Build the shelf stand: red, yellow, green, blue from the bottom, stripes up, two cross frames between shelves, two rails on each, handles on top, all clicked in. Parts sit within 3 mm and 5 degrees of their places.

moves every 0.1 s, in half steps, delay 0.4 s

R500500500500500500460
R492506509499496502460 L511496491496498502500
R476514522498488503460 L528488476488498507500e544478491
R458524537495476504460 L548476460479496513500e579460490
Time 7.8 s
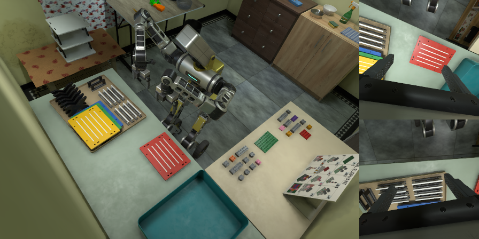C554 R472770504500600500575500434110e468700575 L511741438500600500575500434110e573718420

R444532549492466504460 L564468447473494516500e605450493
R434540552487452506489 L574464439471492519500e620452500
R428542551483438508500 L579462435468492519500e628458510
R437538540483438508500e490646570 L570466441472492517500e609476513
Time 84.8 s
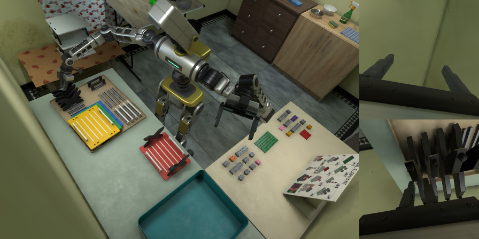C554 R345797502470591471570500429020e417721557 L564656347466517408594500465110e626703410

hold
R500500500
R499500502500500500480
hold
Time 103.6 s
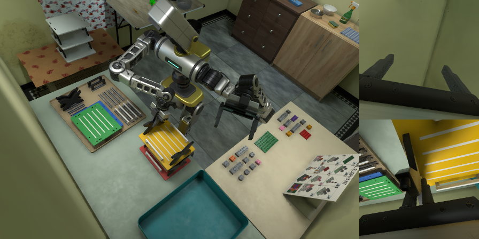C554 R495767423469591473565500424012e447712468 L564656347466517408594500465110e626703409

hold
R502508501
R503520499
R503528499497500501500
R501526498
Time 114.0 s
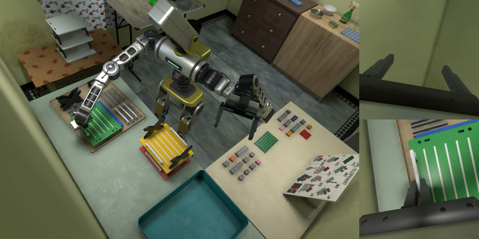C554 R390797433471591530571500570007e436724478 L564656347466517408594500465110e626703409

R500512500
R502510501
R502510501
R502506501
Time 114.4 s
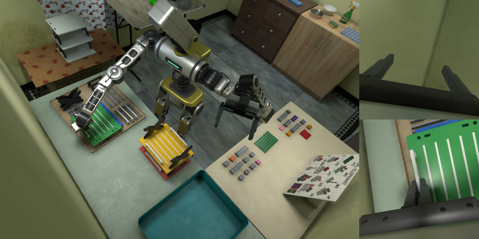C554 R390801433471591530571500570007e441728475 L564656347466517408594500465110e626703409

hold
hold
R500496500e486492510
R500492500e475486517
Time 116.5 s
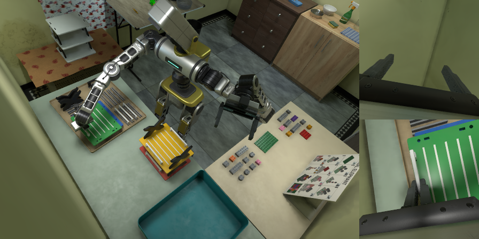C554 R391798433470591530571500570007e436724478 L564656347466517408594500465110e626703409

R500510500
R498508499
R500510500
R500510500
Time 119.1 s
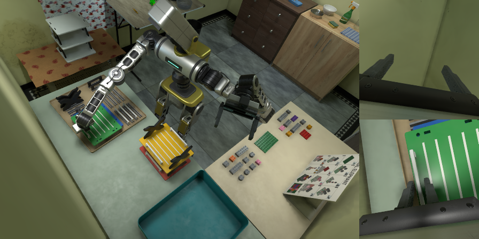C554 R391803433470591530571500570024e441728476 L564656347466517408594500465110e626703409

R566476546e454460558
R583496560e461472556
R588510566e471484548
R589520564
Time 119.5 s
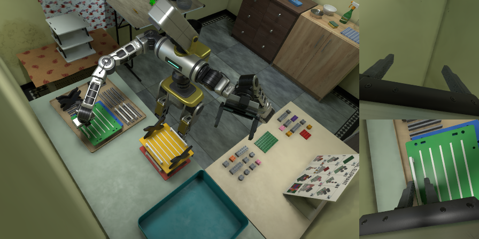C554 R394792436470591530571501570024e428718485 L564656347466517408594500465110e626703409

R589524564
R589526564
R589524564
R589524564
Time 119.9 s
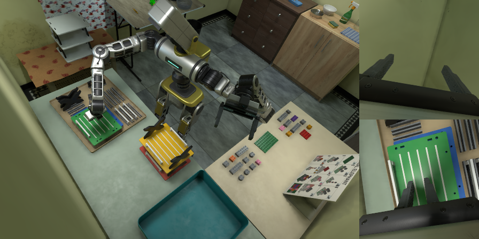C554 R410789447470591529571501570024e419711497 L564656347466517408594500465110e626703409

R589524564e499514504
R587522560
R582520557
R571518549
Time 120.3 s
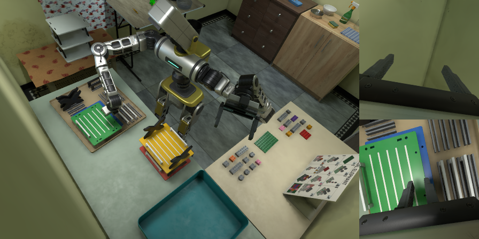C554 R429794460470591530571501570024e417714503 L564656347466517408594500465110e626703409

R552514537
R532508524
R515504510
hold
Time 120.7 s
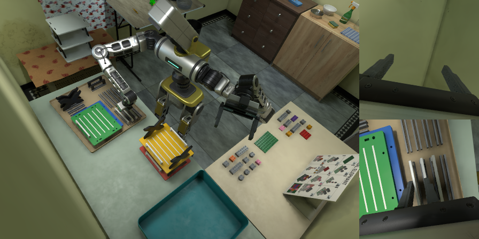C554 R447799474470591530571501570024e417718503 L564656347466517408594500465110e626703409

hold
hold
R499514502
R497530501
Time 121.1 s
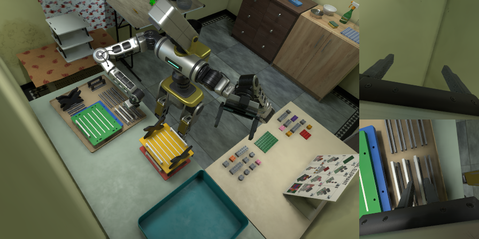C554 R455801479470591530571500570024e418721502 L564656347466517408594500465110e626703409

R499538502
R499538502
R498534503
R498528503
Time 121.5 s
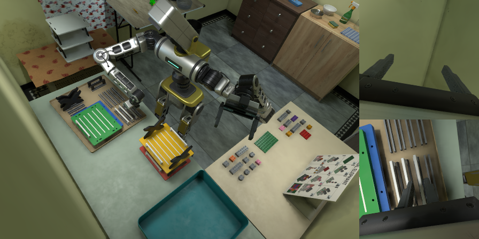C554 R455803479470591530571500570024e419722502 L564656347466517408594500465110e626703409

R497516501
hold
hold
R500498500500500500476
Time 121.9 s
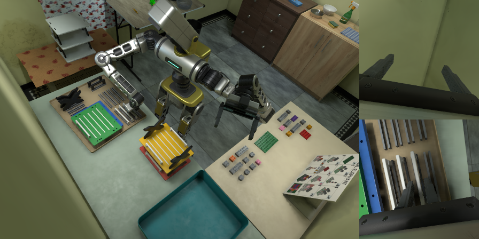C554 R455810480470591530572500570024e420726501 L564656347466517408594500465110e626703409

hold
R500500500
hold
hold
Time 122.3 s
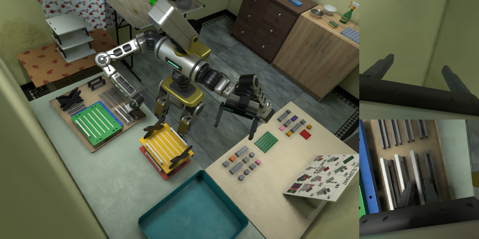C554 R454812480470591530571500570019e420727502 L564656347466517408594500465110e626703409

hold
R500476500
R500450500e489466502
R495424497
R486412493
R460420481
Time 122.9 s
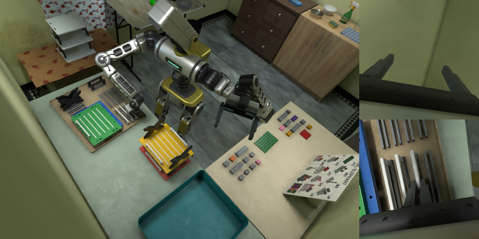C554 R454811480470591530571500570007e420727502 L564656347466517408594500465110e626703409

R434440469
R416472461
R409500456
R406516457
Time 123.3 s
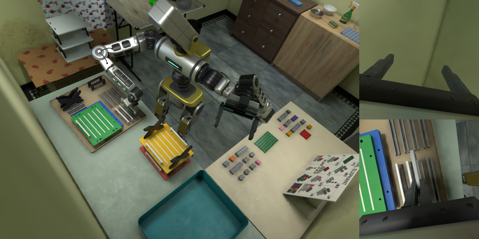C554 R452795479471591530571500570007e417718503 L564656347466517408594500465110e626703409

R414522460e499498502
R436526470e503504492
R458528480
R481520489
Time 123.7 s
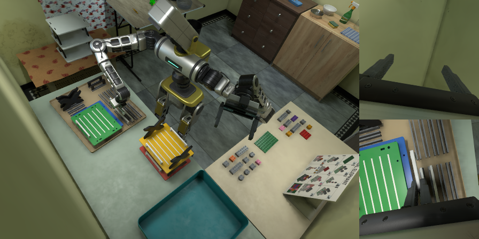C554 R432791469471591531572499570007e414712509 L564656347466517408594500465110e626703409

hold
hold
hold
hold
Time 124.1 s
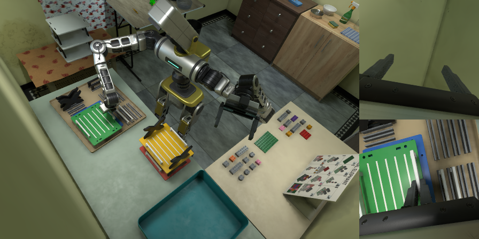C554 R422796464471591531572500570007e415713508 L564656347466517408594500465110e626703409

R502508501
R502514501
R502518501
R500518500
R500516500
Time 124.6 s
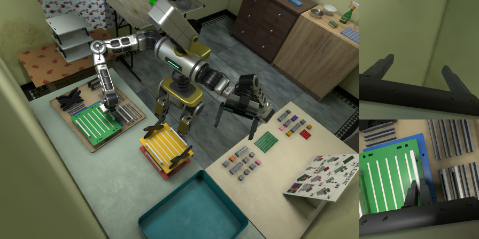C554 R422796464470591530571500570007e415713507 L564656347466517408594500465110e626703409

R500512500
R500510500
R500510500
R500512500
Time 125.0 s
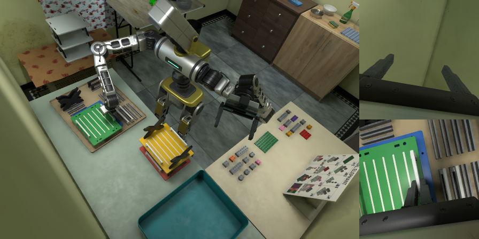C554 R422800464470591530571500570007e415715507 L564656347466517408594500465110e626703409

R500512500
R500510500
R500508500
R500508500
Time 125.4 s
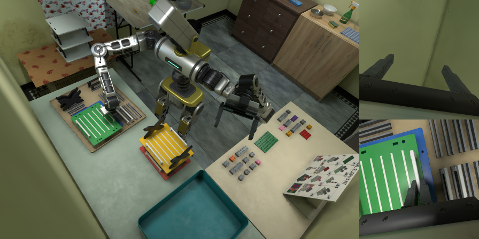C554 R422802464470591530571500570007e416717506 L564656347466517408594500465110e626703409

hold
hold
R500500500
hold
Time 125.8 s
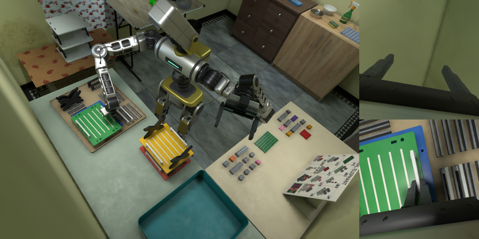C554 R422804464471591530571500570007e416718506 L564656348466517408594500465110e626703409

hold
hold
R498500499500500500514
R498500499500500500513
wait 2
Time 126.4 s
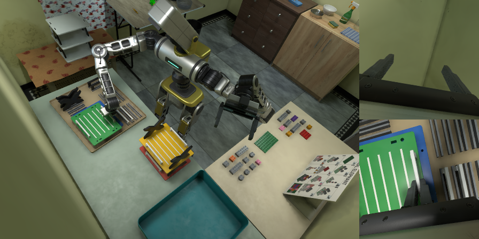C554 R422804464471591530571500570007e416718506 L564656347466517408594500465110e626703409

R502492501
R499472502
R492448504498502499500
R478426514498504499500
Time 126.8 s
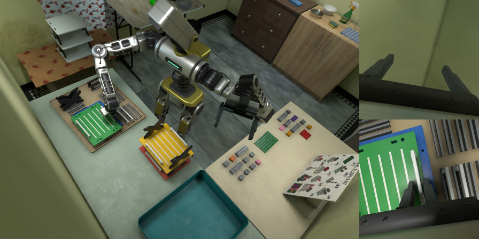C554 R422804464471591530571500570020e416718506 L564656347466517408594500465110e626703409

R461422527495514497500
R439440541486536488500
R427464548475556483500
R423486547466566482500e492488613
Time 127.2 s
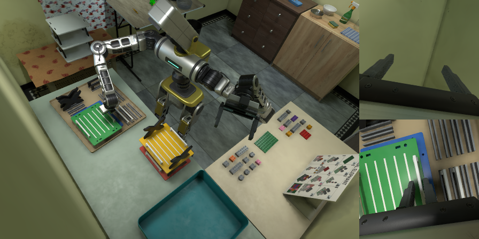C554 R421796465471591530572500569020e415715508 L564656347466517408594500465110e626703409

R426496542462570485500
R432500537461572491500
R435500533460574495500
R433498532458574501500
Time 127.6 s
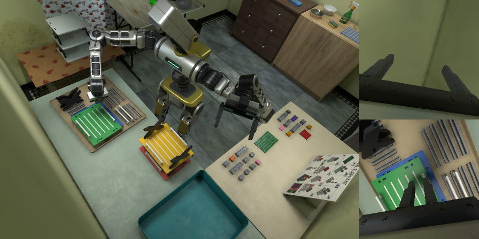C554 R408785473488596523589501545020e411709526 L564656347466517408594500465110e626703409

R427498533458574508500
R419496540461572512500
R411496544466566516500
R409496547472556517500
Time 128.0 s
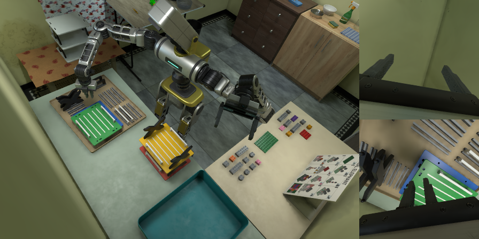C554 R393785481500600497600500492020e412709547 L564656347466517408594500465110e625704409

R417496546480544516500
R437496537488530511500
R458498523493518507500
R481500511
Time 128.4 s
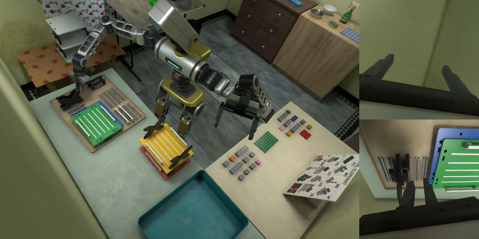C554 R375784490482595474583500444020e418709563 L564656348466517408594500465110e625704409

R495500504499502502500
hold
hold
R494514491
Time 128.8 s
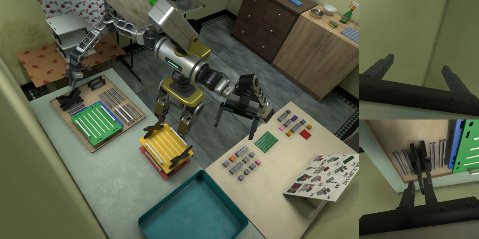C554 R363783497470591470570500429020e420709567 L564656347466517408594500465110e625704409

R485530483e484502470
R479544477
R475546476
R480548480
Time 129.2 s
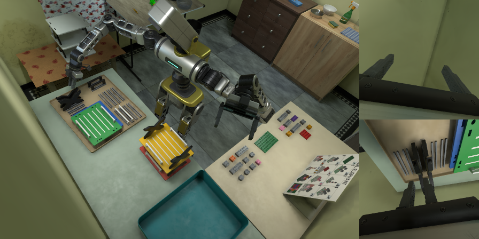C554 R363783497470590470570500428020e421709568 L564656347466517408594500465110e625704409

R481544482
R484542484
R486540486
R489536488
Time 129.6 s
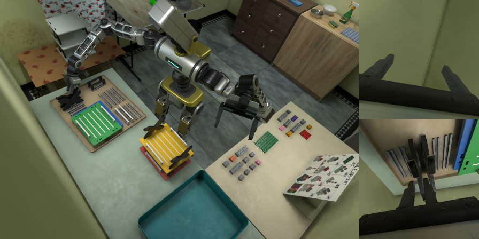C554 R358793492470591470570500429020e417711560 L564656347466517408594500465110e626703409

R491528492
R495516497
hold
hold
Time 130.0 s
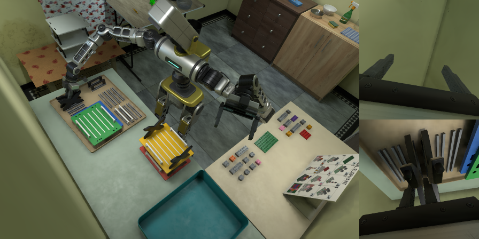C554 R355802489470591470570500429020e414716552 L564656347466517408594500465110e626703409

R500500500500500500480
hold
R500500500
hold
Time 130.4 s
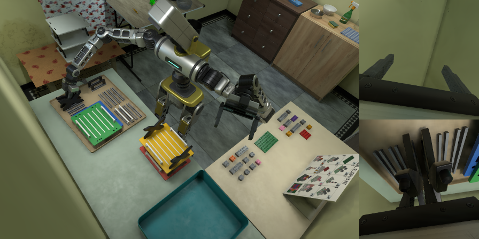C554 R354805488470591470570500429020e414718549 L564656347466517408594500465110e626703409

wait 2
R500476500
R500450500
R500424500e502464526
R500410500
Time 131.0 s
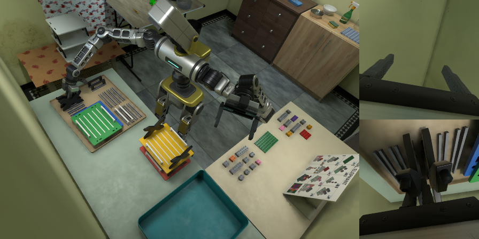C554 R354805488470591470570500429012e414718549 L564656347466517408594500465110e626703409

R500398500
R501396498
R503396495
R512400489
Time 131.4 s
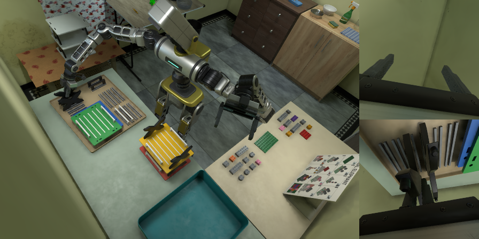C554 R354793488470590470570500429012e414714552 L564656347466517408594500465110e626703409

R529412474
R549430456
R565462442
R573492433e492490476
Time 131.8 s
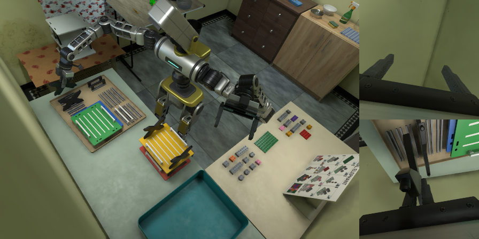C554 R355771487470590470570500429012e416708558 L564656347466517408594500465110e626703409

R575514430e489492469
R577524431
R577528431
R577528431
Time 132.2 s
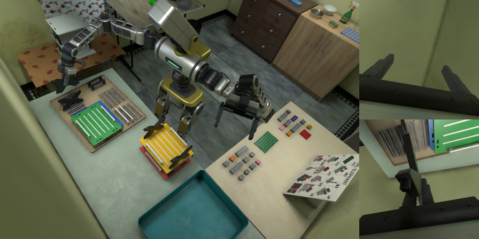C554 R366759477470591470570500429012e416705559 L564656347466517408594500465110e626703409

R576528433
R576528433e492502437
R578528434
R576526433
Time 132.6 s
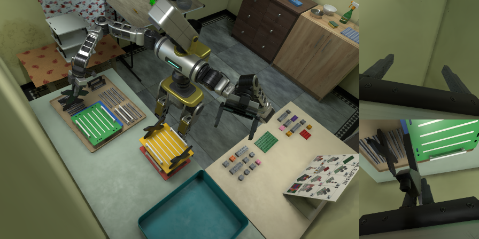C554 R383763463470591470570500429012e413704551 L564656347466517408594500465110e626703409

R576528433
R577528431
R576528433e509512415
R575528434e514510413
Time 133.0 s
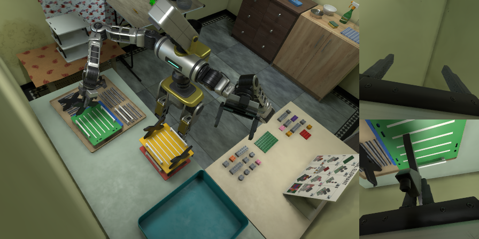C554 R399770448470591470570500429012e411706537 L564656347466517408594500465110e626703409

R568534442
R556544451
R534546470
R516540487
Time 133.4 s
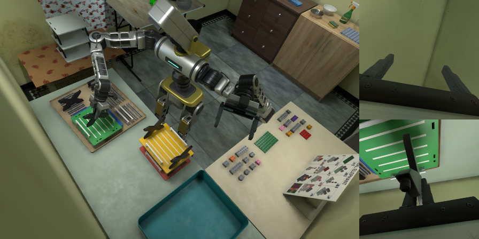C554 R415776434470591470570500429012e412709520 L564656347466517408594500465110e626703409

R504524498
R500510500
hold
hold
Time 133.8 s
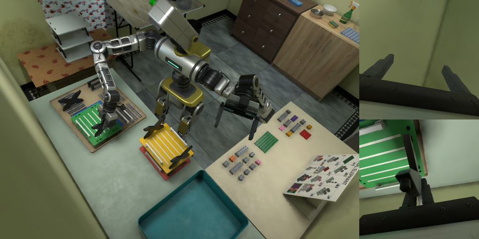C554 R425785425470591471570500429012e416714506 L564656347466517408594500465110e626703409

R500510500
R498520499
R498528499
R500526500
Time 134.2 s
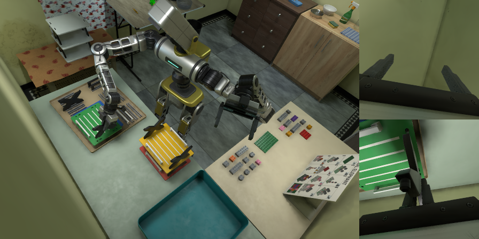C554 R426787425470591470570500429012e416716505 L564656347466517408594500465110e626703409

R500522500
R500518500e503500492
R499516502e503500492
R499510502e501504498
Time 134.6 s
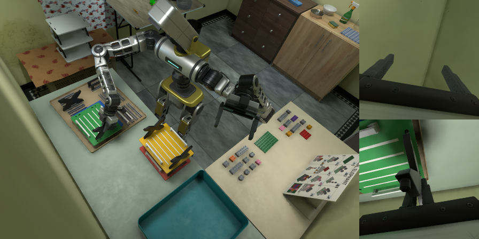C554 R425791425470591470570500429012e417718505 L564656347466517408594500465110e626703409

R500510500
R500514500
R500512500
R500510500
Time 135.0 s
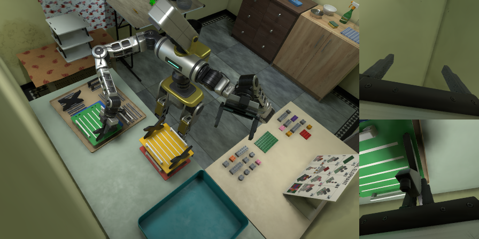C554 R425795425470591470570500429012e417719504 L564656347466517408594500465110e626703409

hold
R500508500
hold
hold
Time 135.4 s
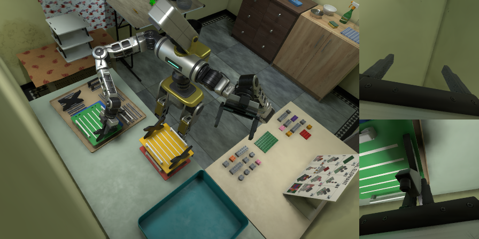C554 R425797425470591470570500429012e417720504 L564656348466517408594500465110e625703409

R500500500
hold
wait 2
R500502500500500500515
R500502500500500500508
